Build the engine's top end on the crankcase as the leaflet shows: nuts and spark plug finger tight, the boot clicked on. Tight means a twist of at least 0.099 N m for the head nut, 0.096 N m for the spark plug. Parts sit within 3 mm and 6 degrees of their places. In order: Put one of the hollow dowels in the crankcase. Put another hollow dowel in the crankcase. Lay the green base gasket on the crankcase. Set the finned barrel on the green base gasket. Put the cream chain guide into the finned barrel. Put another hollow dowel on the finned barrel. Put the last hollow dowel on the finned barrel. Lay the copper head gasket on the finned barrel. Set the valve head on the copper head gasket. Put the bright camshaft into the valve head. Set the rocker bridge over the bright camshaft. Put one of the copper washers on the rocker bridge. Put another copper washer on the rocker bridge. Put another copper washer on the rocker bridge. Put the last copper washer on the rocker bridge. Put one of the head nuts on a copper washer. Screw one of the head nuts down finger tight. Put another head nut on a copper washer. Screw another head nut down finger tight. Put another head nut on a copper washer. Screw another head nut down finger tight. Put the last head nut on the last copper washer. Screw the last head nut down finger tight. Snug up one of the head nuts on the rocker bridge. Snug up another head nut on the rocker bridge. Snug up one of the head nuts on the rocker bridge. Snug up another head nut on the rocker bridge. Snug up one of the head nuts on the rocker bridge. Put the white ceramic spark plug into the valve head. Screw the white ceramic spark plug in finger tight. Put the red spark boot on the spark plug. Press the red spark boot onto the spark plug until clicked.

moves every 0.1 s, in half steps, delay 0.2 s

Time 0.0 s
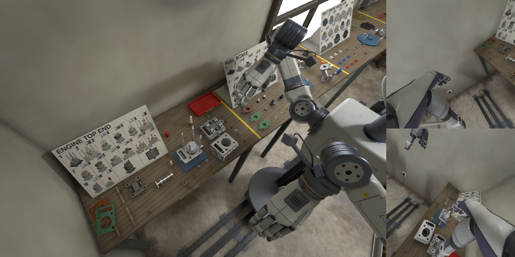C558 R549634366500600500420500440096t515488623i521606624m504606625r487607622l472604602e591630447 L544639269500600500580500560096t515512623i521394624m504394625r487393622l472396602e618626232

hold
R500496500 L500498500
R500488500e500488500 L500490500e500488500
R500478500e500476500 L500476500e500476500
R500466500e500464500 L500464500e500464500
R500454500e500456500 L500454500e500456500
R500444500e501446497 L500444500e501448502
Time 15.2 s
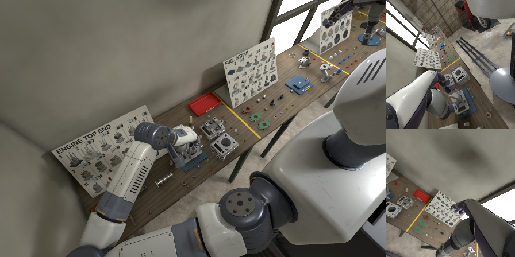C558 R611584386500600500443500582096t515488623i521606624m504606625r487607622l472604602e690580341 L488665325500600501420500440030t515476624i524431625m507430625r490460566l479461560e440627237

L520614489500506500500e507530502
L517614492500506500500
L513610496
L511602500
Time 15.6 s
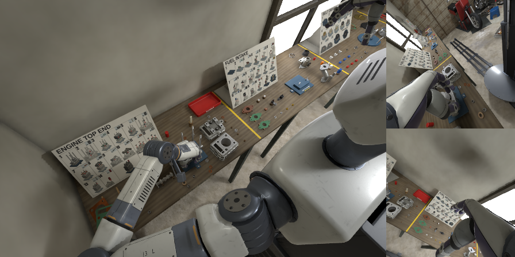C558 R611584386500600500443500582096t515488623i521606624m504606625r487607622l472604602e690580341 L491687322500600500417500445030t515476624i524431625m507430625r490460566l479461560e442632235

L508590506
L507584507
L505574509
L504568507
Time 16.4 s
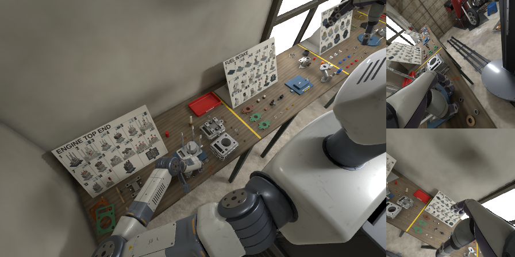C558 R611584386500600500443500582096t515488623i521606624m504606625r487607622l472604602e690580341 L494720323500600499416500446030t515476624i524431625m507430625r490460566l479461560e445647241

L503514500
L500506500
hold
hold
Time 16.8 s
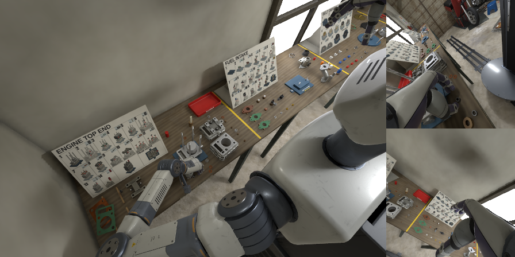C558 R611584386500600500443500582096t515488623i521606624m504606625r487607622l472604602e690580341 L495725324500600500416500446030t515476624i524431625m507430625r490460566l479461560e447650242

L498510504501502499500
L496520507
L496528507
L496528504
L497528503
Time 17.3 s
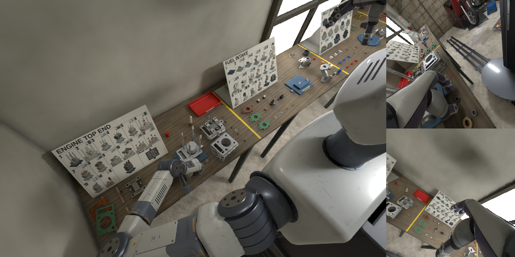C558 R611584386500600500443500582096t515488623i521606624m504606625r487607622l472604602e690580341 L494727324500600500415500447030t515476624i524431625m507430625r490460566l479461560e447651242

L499528501e501508510
L501526501
L501520501
L501512501
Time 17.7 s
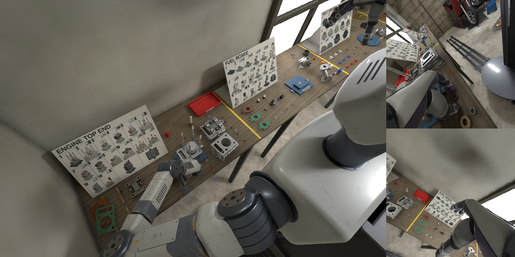C558 R611584386500600500443500582096t515488623i521606624m504606625r487607622l472604602e690580341 L494733325501600500415501447030t515476624i524431625m507430625r490460566l479461560e448653244

hold
hold
hold
L501502499
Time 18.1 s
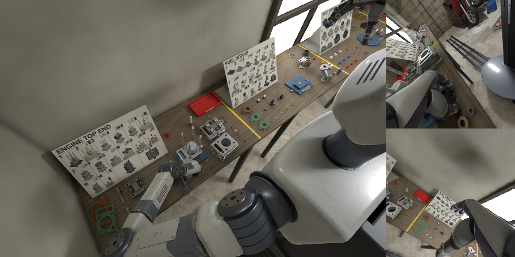C558 R611584386500600500443500582096t515488623i521606624m504606625r487607622l472604602e690580341 L494736325500600500415501447030t515476624i524431625m507430625r490460566l479461560e448654245

L502504496
hold
hold
hold
Lt501496500i500504500m500504500
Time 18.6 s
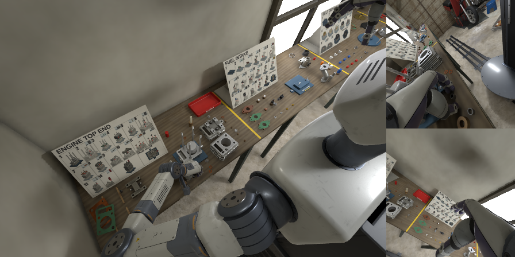C558 R611584386500600500443500582096t515488623i521606624m504606625r487607622l472604602e690580341 L494736325500600500415500447030t514476624i524431625m507430625r490460566l479461560e448654245

hold
Li500504500m500504500
Lt501496500i500504500m500504500
Lt501496500i500504500m500504500
Lt501495500i500505500m500504500
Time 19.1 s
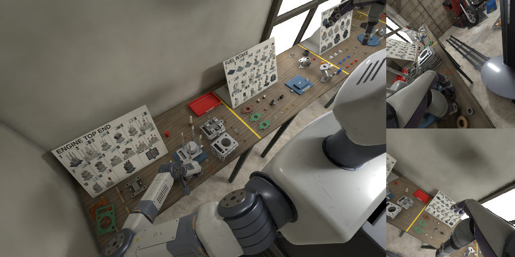C558 R611584386500600500443500582096t515488623i521606624m504606625r487607622l472604602e690580341 L494736325500600500415500447024t514474624i524435625m507435625r490460566l479461560e448654245

Lt501500500i500505500m500505500
Li500505500m500505500
Lt500501500i500505500m500505500
Li500505500m500505500
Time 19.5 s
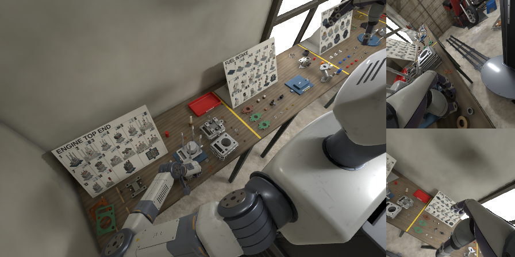C558 R611584386500600500443500582096t515488623i521606624m504606625r487607622l472604602e690580341 L494736325500600500415500447018t515473625i524441625m507439625r490460566l479461560e448654245

Li500505500m500505500
Li500505500m500505500
Lt501495499i500502499m499501499
Lt501492499i499502499m499501499r500500498l500500498
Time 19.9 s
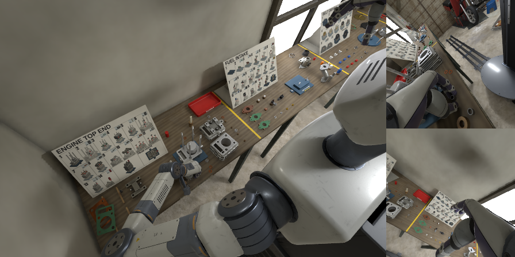C558 R611584386500600500443500582096t515488623i521606624m504606625r487607622l472604602e690580341 L494736325500600500415500447013t515474624i524446626m507446625r490460566l479461560e448654245

Lt501486497i499504498m499503498r500500497
Lt502483495i498506497m500506497r500500497l501500497
Lt501484495i498508497m500507497r500500497
L500500500r500500497l501499497
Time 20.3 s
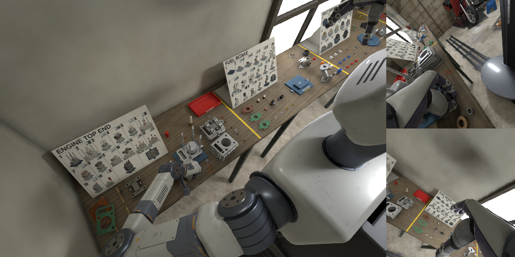C558 R611584386500600500443500582096t515488623i521606624m504606625r487607622l472604602e690580341 L494736325500600500415500447004t515468624i523450625m506448624r490460564l479461558e448654245

L500498500m499507497r500500497
L500496500r500500497l500500498
L503494500r500500497l500500498
L501490501
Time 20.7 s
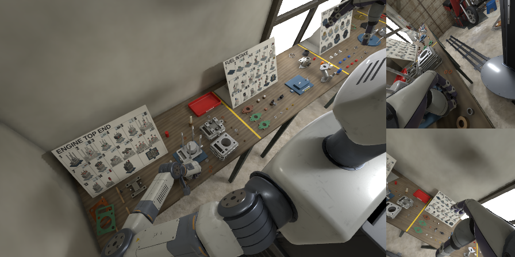C558 R611584386500600500443500582096t515488623i521606624m504606625r487607622l472604602e690580341 L494736325500600500415500447002t515467623i523450625m506449624r490460560l479460555e448654245

L500488500
L500482500r499499499l500499498
L500478500
L500474503
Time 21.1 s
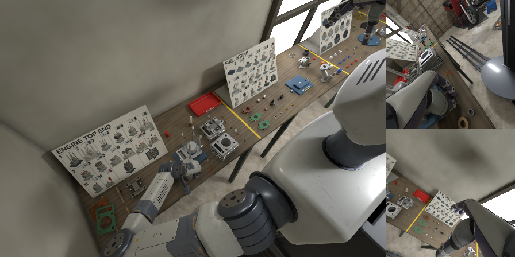C558 R611584386500600500443500582096t515488623i521606624m504606625r487607622l472604602e690580341 L494734325500600500415500447002t515466623i523450625m506449624r491460558l479460553e448653244

L499474501m500507496r500499499l500499499
L500480500
hold
Lr500498499
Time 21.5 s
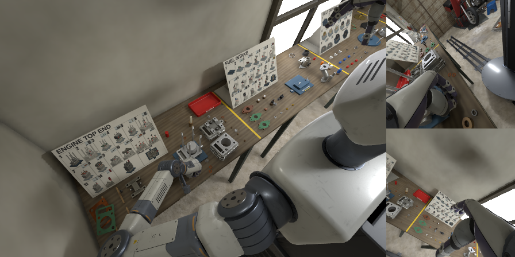C558 R611584386500600500443500582096t515488623i521606624m504606625r487607622l472604602e690580341 L494730325500600500415501447002t515466623i523450625m506449624r490459557l478459551e447651244

hold
hold
L500484500t502488497i498506498m499506497
L500468497t501490497i499505498m499505497
L499448496t501492498i499504498m499504498
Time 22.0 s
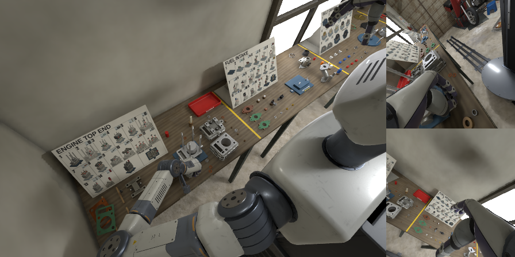C558 R611584386500600500443500582096t515488623i521606624m504606625r487607622l472604602e690580341 L494729325500600500415500447002t515466623i523450625m507449624r490457556l478458551e447651243

L499440493t500493498
L499426493t500494498
L500420492t500495499
L502416493i499503499
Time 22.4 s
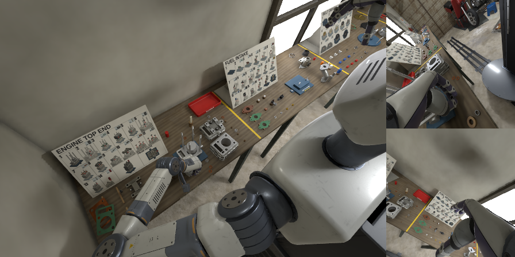C558 R611584386500600500443500582096t515488623i521606624m504606625r487607622l472604602e690580341 L494719324500600500415500447002t515467624i524450625m506449624r490457556l478458550e445647241

L502416496m500503499
L501416499l500500501
L497418503r500500501
L497418506t500495499
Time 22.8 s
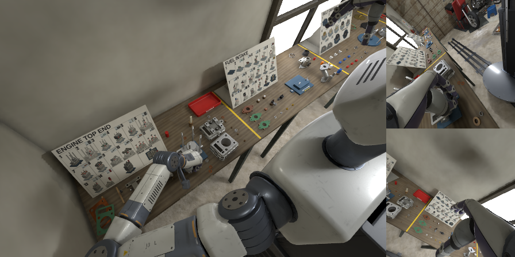C558 R611584386500600500443500582096t515488623i521606624m504606625r487607622l472604602e690580341 L494703323500600501415500447003t515468624i524450625m506449625r490457556l478458551e443640238

L497416506
L498414510
L500416517i499502499
L495428535e486488541
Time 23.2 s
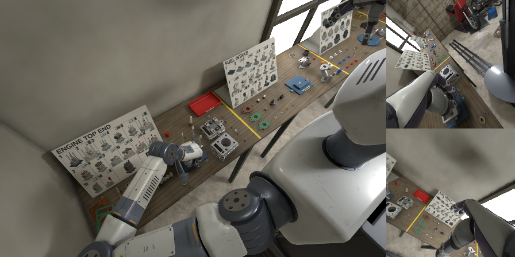C558 R611584386500600500443500582096t515488623i521606624m504606625r487607622l472604602e690580341 L494689324500600501415500447003t515468624i524450625m506449625r490457557l478458551e442635238

L492442549
L489466563
L490486568
L492500563
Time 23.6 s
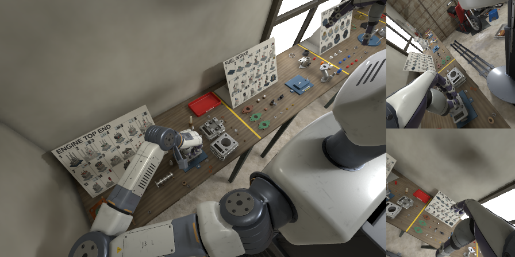C558 R611584386500600500443500582096t515488623i521606624m504606625r487607622l472604602e690580341 L493674330500600500415500447003t515468624i523450625m506449625r490457557l478458551e439632244

L493506556
L493514542
L495520532
L497524517
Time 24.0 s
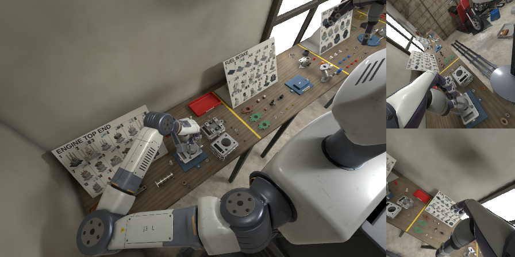C558 R611584386500600500443500582096t515488623i521606624m504606625r487607622l472604602e690580341 L491673342501600500415500447003t515468624i523450625m506449625r490457557l478458551e439636256

L498524507
L500516500
hold
hold
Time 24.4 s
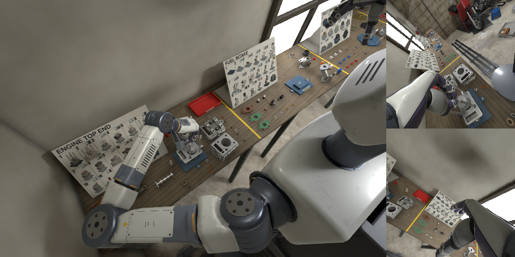C558 R611584386500600500443500582096t515488623i521606624m504606625r487607622l472604602e690580341 L491678345500600500415500447003t515468624i523450625m506449625r490457557l478458551e440638260

L500500500
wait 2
L499502499
L500504497
L502504496
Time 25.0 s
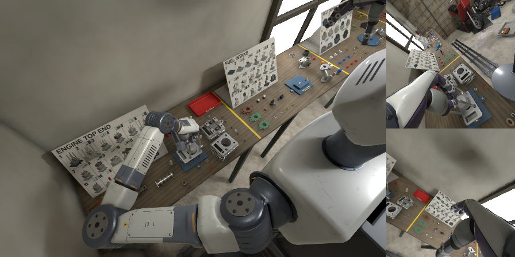C558 R611584386500600500443500582096t515488623i521606624m504606625r487607622l472604602e690580341 L491678345500600500415501447003t515468624i523450625m506449625r490457557l478458551e440639260

hold
hold
L500502500
hold
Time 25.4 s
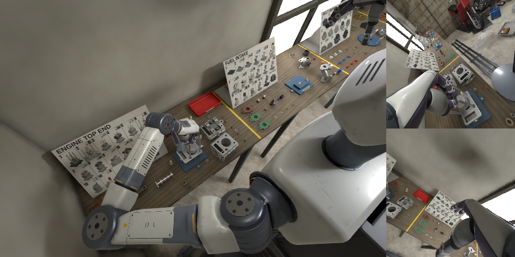C558 R611584386500600500443500582096t515488623i521606624m504606625r487607622l472604602e690580341 L491679345500600500415501447003t515468624i523450625m506449625r490457557l478458551e440639259

hold
hold
L499502501
hold
L499504501
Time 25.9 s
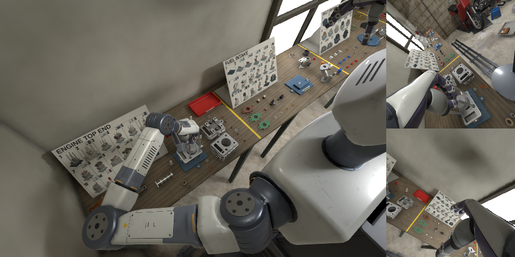C558 R611584386500600500443500582096t515488623i521606624m504606625r487607622l472604602e690580341 L491679345500600500415501447003t515468624i523450625m506449625r490457557l478458551e440639259

hold
hold
hold
hold
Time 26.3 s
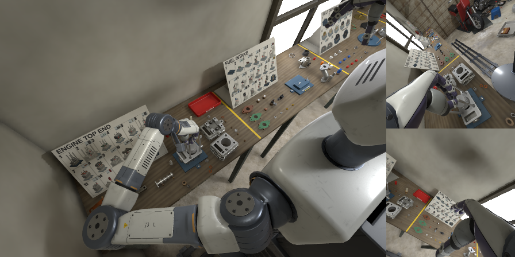C558 R611584386500600500443500582096t515488623i521606624m504606625r487607622l472604602e690580341 L491680345500600500415501447003t515468624i523450625m506449625r490457557l478458551e440639259

L499500501
L499502501
L500504500
hold
L499504499
hold
L500502500
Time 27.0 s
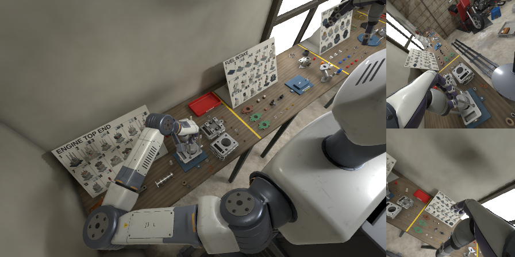C558 R611584386500600500443500582096t515488623i521606624m504606625r487607622l472604602e690580341 L491680345500600500415501447003t515468624i523450625m506449625r490457557l478458551e440639259

hold
hold
L500502500
hold
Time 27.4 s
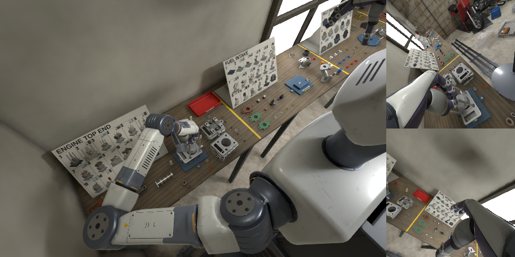C558 R611584386500600500443500582096t515488623i521606624m504606625r487607622l472604602e690580341 L491680345500600500415501447003t515468624i523450625m506449625r490457557l478458551e440640259

L500504500
L499504501
L499506501
L500506500
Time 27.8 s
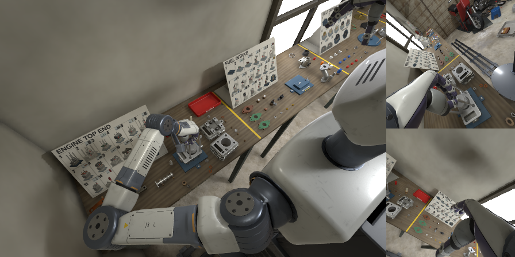C558 R611584386500600500443500582096t515488623i521606624m504606625r487607622l472604602e690580341 L491681345500600500415501447003t515468624i523450625m506449625r490457557l478458551e440640259

hold
L501504499i500501500m500504498r500501500
hold
L500502500
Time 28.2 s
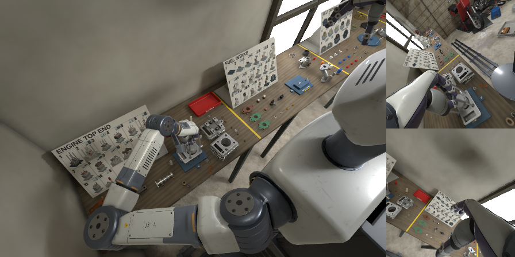C558 R611584386500600500443500582096t515488623i521606624m504606625r487607622l472604602e690580341 L491682345500600500415501447003t515468624i523450625m506449625r490457557l478458551e440640259

Lt500497499m500502498r500500501l501501501
Lr500500502l501501502
hold
L500504500r500501501
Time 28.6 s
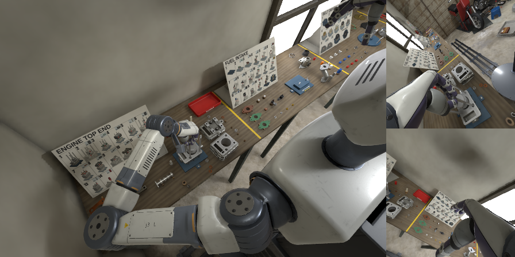C558 R611584386500600500443500582096t515488623i521606624m504606625r487607622l472604602e690580341 L491682345500600500415501447004t515468624i524449625m506449624r490458557l478459552e440640259

L501514501
L501522501
L500526500
L500528500
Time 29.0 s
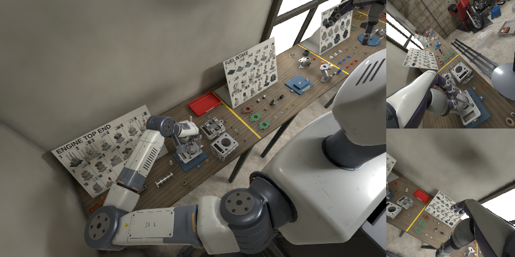C558 R611584386500600500443500582096t515488623i521606624m504606625r487607622l472604602e690580341 L491684345500600500415500447004t515468624i524449625m507449624r490458559l479459553e440641259

L500528500
L500526500
L499524499
L500520497
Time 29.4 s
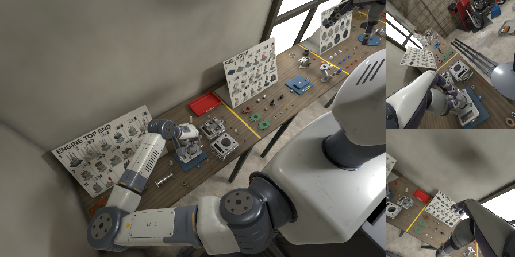C558 R611584386500600500443500582096t515488623i521606624m504606625r487607622l472604602e690580341 L491689345500600500415500447004t515468624i524449625m507449624r490459559l479459553e441643259

hold
hold
L500500500
hold
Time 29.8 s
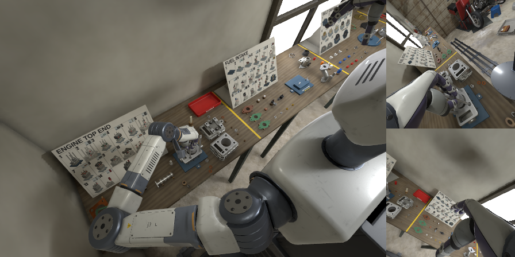C558 R611584386500600500443500582096t515488623i521606624m504606625r487607622l472604602e690580341 L491692345501600500415501447004t515468624i524449625m507449624r490459559l479459553e442644258

Lt500498500m500502500
Lt500499500i500501500m500501500
Lt500501500i500499500m500499500
Lt500503500i500496500m500497500
Lt500505499i501492501m500495499
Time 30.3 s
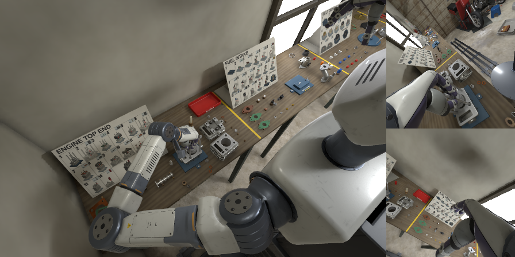C558 R611584386500600500443500582096t515488623i521606624m504606625r487607622l472604602e690580341 L491692345500600500415500447005t515469625i524449625m507448625r490459559l479459553e442644258

Lt500509500i500485501m500485500r500500502l500501502
Lt500504500i500487500r500500503l500501504
Lt500500501m500491501r500500504
Lt500498500l501501504
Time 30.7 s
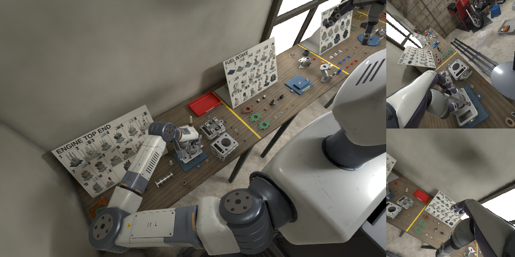C558 R611584386500600500443500582096t515488623i521606624m504606625r487607622l472604602e690580341 L491692345500600500415501447018t515474624i524441626m507442624r490459559l478460554e442644258

Lt500498500m500497501r500500502l500500502
Lr500500502l500500502
Lm499497501l500500501
Lr500501501
Lr500501501
L501500501499500501500
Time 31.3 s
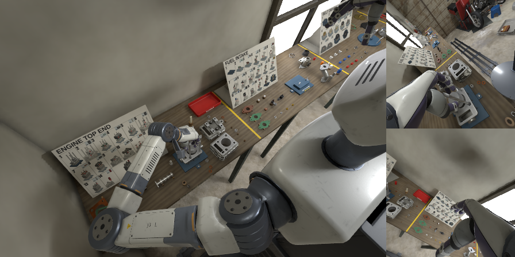C558 R611584386500600500443500582096t515488623i521606624m504606625r487607622l472604602e690580341 L490692345501600500415501447026t515474624i524433626m507434625r490459564l478461559e442644258

hold
hold
L501482501t500497500i500502500m500501500
L503464503t501492498i499504499m500503499r500500498l500500498
L501444504i499504499m500504499r500500497l501500497
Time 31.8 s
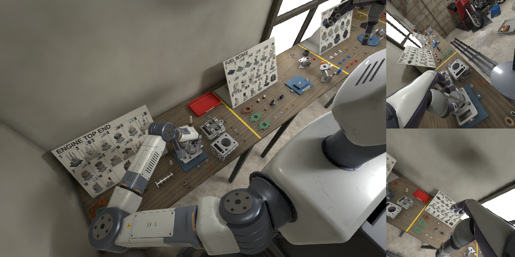C558 R611584386500600500443500582096t515488623i521606624m504606625r487607622l472604602e690580341 L490692345500600500415500447026t515474624i524433626m506433625r490460566l479461560e442644258

L499436501t500494499i500503499
L495424491500498500500i500502500r500500497l501499497e487464495
L495424474500496500500r500500497
L493450446500494500500t499506501i500498501m501498501r500500502l500500503
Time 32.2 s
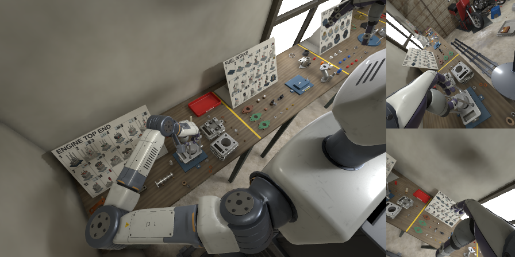C558 R611584386500600500443500582096t515488623i521606624m504606625r487607622l472604602e690580341 L490682345500600500415500447015t516466623i523437625m506437624r490460563l479461557e440641259

L490484421500492500500r500501503
L489510405499492499500t500505501
L489524402499492499500r500500502
L491542412500492500500
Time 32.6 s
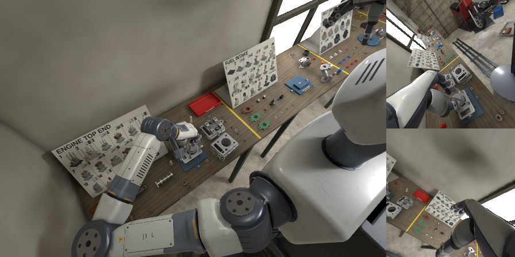C558 R611584386500600500443500582096t515488623i521606624m504606625r487607622l472604602e690580341 L489673337500600500417500444019t515469624i523436625m506435625r490460563l479461558e439634250

L493560429500494500500
L497580450r500500501
L501592469
L503600477
